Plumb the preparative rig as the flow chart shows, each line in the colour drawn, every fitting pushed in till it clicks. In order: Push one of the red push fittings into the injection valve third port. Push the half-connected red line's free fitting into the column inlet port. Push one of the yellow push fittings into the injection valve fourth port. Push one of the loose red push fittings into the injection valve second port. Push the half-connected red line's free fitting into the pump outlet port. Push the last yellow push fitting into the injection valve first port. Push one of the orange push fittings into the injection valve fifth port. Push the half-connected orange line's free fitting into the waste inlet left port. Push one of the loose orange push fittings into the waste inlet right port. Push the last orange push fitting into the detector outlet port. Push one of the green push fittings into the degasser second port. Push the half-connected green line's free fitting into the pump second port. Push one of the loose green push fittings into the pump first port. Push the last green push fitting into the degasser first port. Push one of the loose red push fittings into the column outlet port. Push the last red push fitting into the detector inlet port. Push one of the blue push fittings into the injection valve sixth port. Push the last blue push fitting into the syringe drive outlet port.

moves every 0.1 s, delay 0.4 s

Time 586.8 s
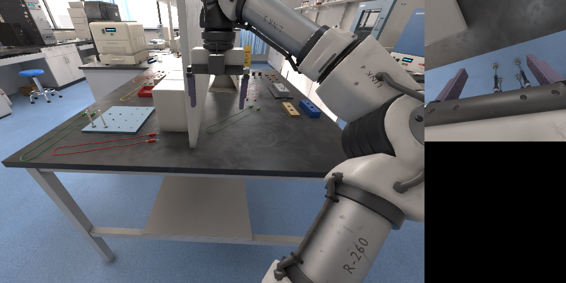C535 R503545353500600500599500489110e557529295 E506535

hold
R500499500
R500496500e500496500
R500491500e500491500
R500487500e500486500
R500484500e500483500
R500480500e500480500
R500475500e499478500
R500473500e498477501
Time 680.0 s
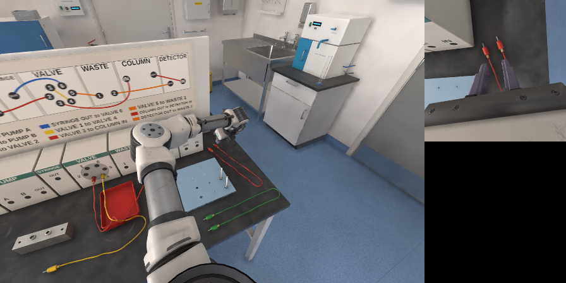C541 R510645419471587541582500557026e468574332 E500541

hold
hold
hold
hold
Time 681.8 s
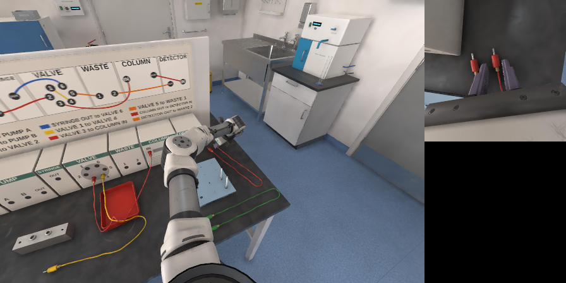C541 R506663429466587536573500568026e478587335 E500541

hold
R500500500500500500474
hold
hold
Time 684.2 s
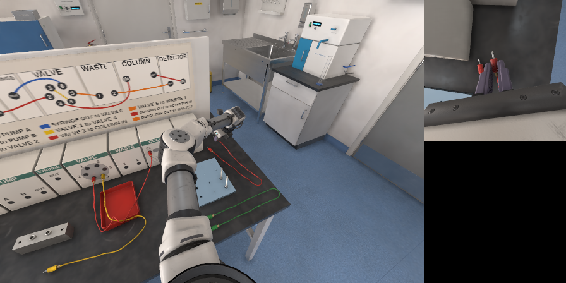C541 R505651429466587537573500568011e476580335 E500541

R500450500505510504500e484469492
R500444500506511504500e483465490
R499442500506511504500e484464488
R500442500506511504500e485468487
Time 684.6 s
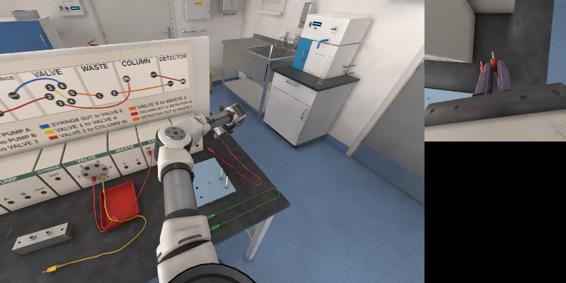C541 R505641429466584542578500563011e472574333 E500541

R501441501507511504500e486469486
R501441500507511504500e487470485
R500441500507511503500e485479486
R499441499507511503500e482489487
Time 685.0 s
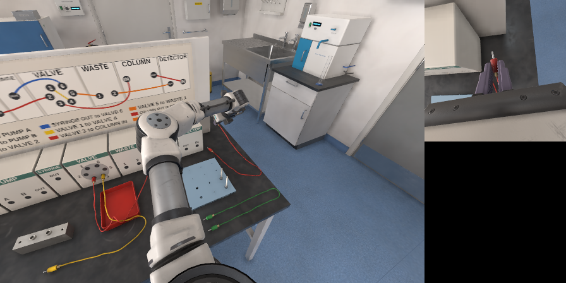C541 R505618429469578554587500550011e466560329 E500541

R499441500507511502500e481498489
R499441501508511502500
R501442501508511502500e488494490
R500441501508512502500e489495491
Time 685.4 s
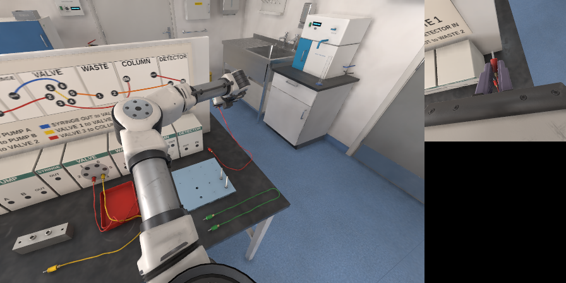C541 R505594429475571566593500536011e459551323 E500541

R500442500507512502500e490496492
R499441501508511501500e492500495
R499440501508511501500e495498496
R499441501508511500500e497492494
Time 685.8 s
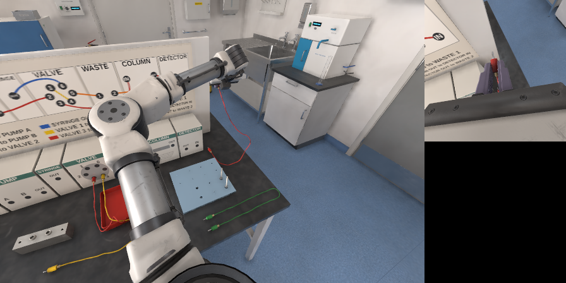C541 R505569429485562577598500520011e454549319 E500541

R500440500508511500500e499488493
R500439499509511500500e501494498
R499440500509511500500e504499502
R499442501508512499500e506496502
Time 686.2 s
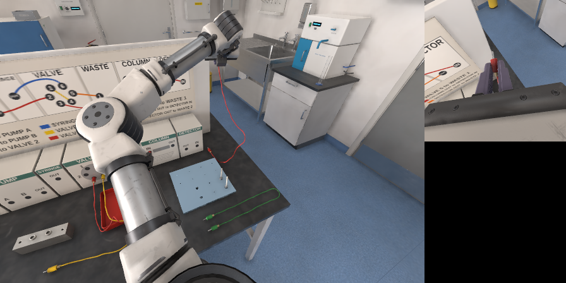C541 R505545429497554584600500504011e452548317 E500541

R500443501508511499500e509490501
R500451500507509499500e509488500
R500462500505507499500
R500470501504506499500
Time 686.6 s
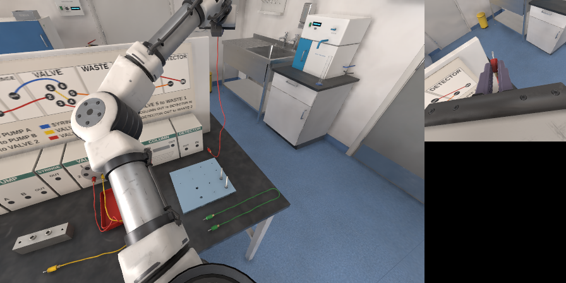C541 R505521429511544589599500488011e453545317 E500541

R500471501504505499500
R500470500504505499500
R499470499504506498500
R499471500504506498500e514495505
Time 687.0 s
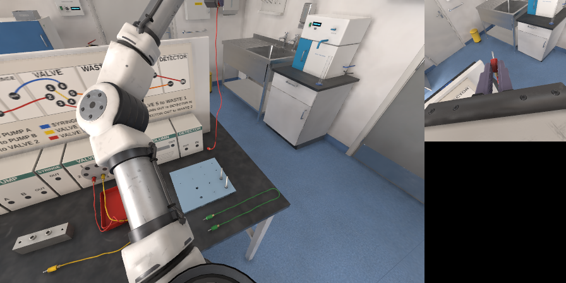C541 R504504429522537590597500476011e457541317 E500541

R499470500504506499500e517493504
R500464498505507499500e521485501
R499457493506508498500
R495455483507509497500
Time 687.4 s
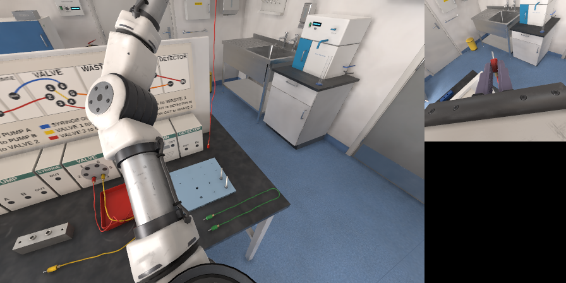C541 R504491429530531590595500469011e463538318 E500541

R492459472507510496500
R487470460507511496500
R485481452507511496500e458516489
R482491447506511496500e452525489
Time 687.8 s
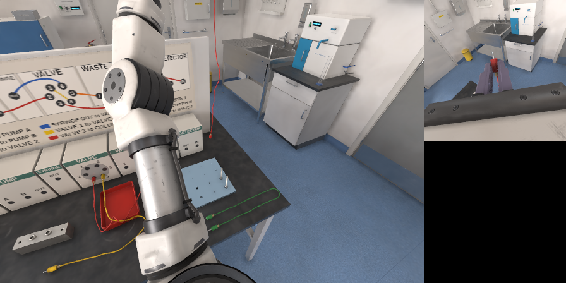C541 R504475426541524588591500458011e470531317 E500541

R482496445506512496500e455529489
R482498444506512495500e461530491
R482498444506512495500e466529489
R483498443504510496500
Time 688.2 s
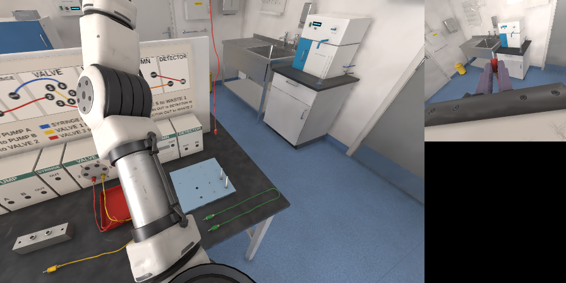C541 R498466408554513583584500445011e456535313 E500541

R483498443503508497500
R483498444502505498500
R483498445e477510479
R483498446e478505476
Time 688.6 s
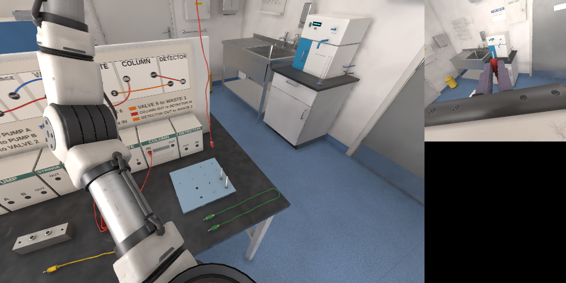C541 R491465385567502574574500433011e442547308 E500541

R483498445e480503476
R483498446e483503478
R483499448e485502479
R486499458e488501481
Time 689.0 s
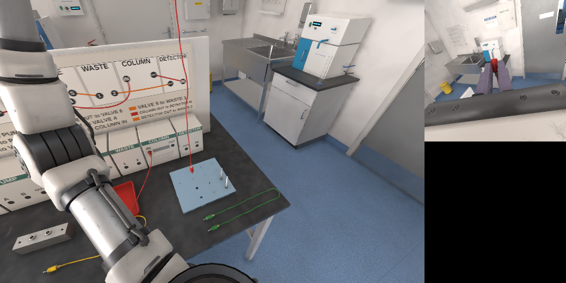C541 R484463362570499572572500430011e432551300 E500541

R491499468e491500485
R494499476e494499489
R494500479500501500500e495500491
R494500481
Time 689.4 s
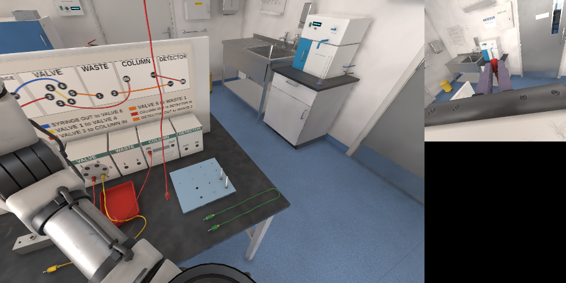C541 R478463343570499572572500430011e427552293 E500541

R494499482
R494499482
R495499483
R496499488
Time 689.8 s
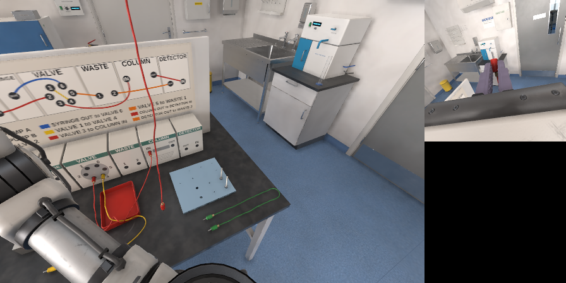C541 R474462332571499571571500429011e424553287 E500541

hold
R500500500
hold
hold
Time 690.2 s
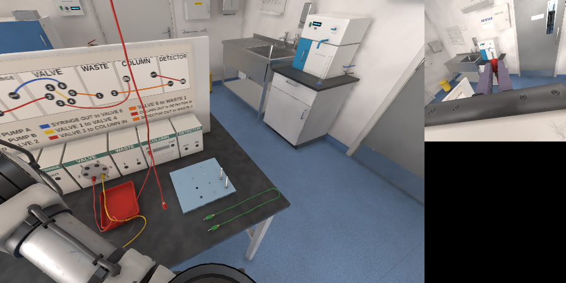C541 R472462325571499571571500429011e422552284 E500541

hold
hold
hold
R500514500499498501500
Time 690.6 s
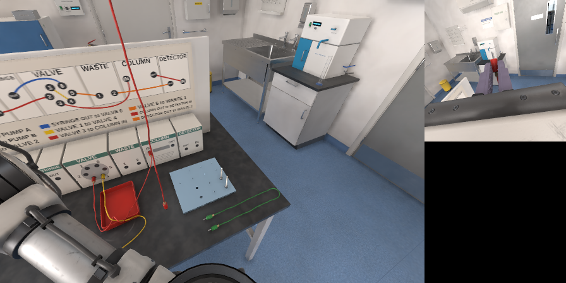C541 R472462325571500571571500429011e422552284 E500541

R500529500497495503500
R500542500495493504500e487526488
R501548500494492505500e486528484
R501546500495493504500
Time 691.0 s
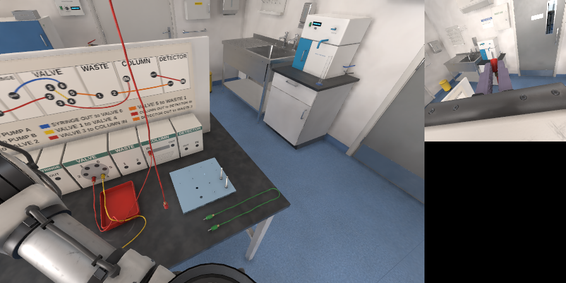C541 R472464325570500571571500430011e422553284 E500541

R501538500496494504500
R500527500496496503500
R500517500497497502500
R499510499
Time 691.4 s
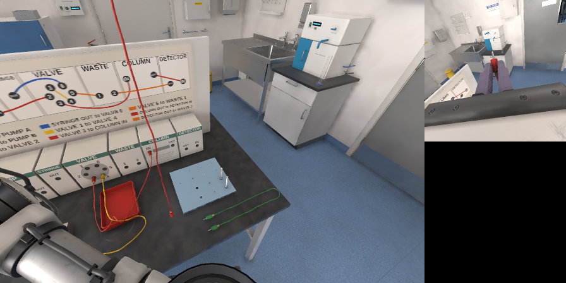C541 R473482325562508578579500438011e417565279 E500541

R500508500499499501500
R500507500499499501500
R500507500499499501500
R500508500499499500500
